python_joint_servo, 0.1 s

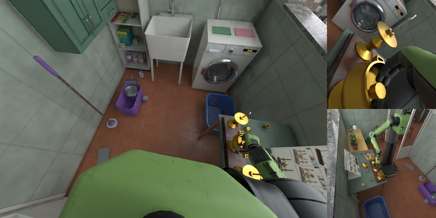R joints -30 48 101 -39 45, 344 -470 171, 2 -28 -96, 97 -21 8, 32, tips 15 23 123, 24 69 125, 8 70 125, -10 42 56. Torso joints 850. Base. Camera 113 11 886, 47 9 -88, 18 -98 0
arm.servo_j([-0.528, 0.845, 1.760, -0.683, 0.782])
arm.gripper.move(0.032)
arm.move_thumb(0.015, 0.023, 0.123)
arm.move_index(0.024, 0.069, 0.125)
arm.move_middle(0.008, 0.070, 0.125)
arm.move_ring(-0.010, 0.042, 0.056)
torso.move(0.850)
base.move(0.000, 0.000, 0.000)

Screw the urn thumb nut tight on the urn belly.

arm.servo_j([-0.485, 0.816, 1.782, -0.858, 1.011])
arm.move_thumb(0.015, 0.023, 0.124)
arm.move_index(0.024, 0.069, 0.124)
arm.move_middle(0.007, 0.069, 0.125)
arm.move_ring(-0.010, 0.041, 0.061)
